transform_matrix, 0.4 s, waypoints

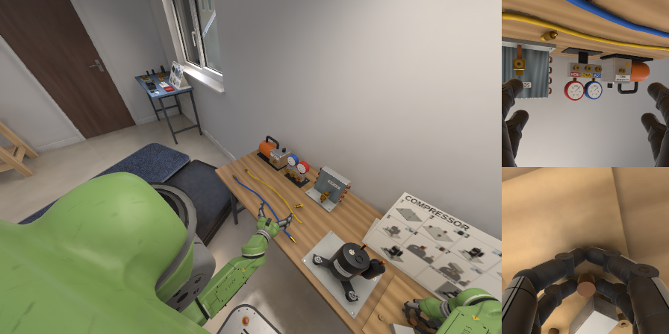R 502 -386 18, 0 0 -100, -50 -87 0, 0, tips 18 -6 147, 18 8 147, -18 17 146, -18 -16 147. L 503 214 123, 94 17 -31, -18 98 -1, 126, tips 18 71 147, 18 -71 147, -18 -71 147, -18 71 146. Base. Camera 97 50 825, 57 44 -69, 61 -79 0
right matrix: 0.865 -0.502 0.004 0.502 -0.502 -0.865 0.002 -0.386 0.003 -0.004 -1.000 0.018; gripper: 0.000; thumb: 0.018 -0.006 0.147; index: 0.018 0.008 0.147; middle: -0.018 0.017 0.146; ring: -0.018 -0.016 0.147
left matrix: -0.302 -0.183 0.936 0.503 -0.067 0.983 0.171 0.214 -0.951 -0.011 -0.309 0.123; gripper: 0.126; thumb: 0.018 0.071 0.147; index: 0.018 -0.071 0.147; middle: -0.018 -0.071 0.147; ring: -0.018 0.071 0.146
base: 0.000 0.000 0.000

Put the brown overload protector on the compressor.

right matrix: 0.841 -0.541 0.003 0.497 -0.541 -0.841 0.003 -0.381 0.001 -0.004 -1.000 0.044; thumb: 0.018 -0.004 0.146; index: 0.018 0.004 0.145; middle: -0.018 0.013 0.146; ring: -0.018 -0.011 0.146
left matrix: -0.302 -0.183 0.936 0.503 -0.067 0.983 0.170 0.214 -0.951 -0.012 -0.309 0.123; gripper: 0.125
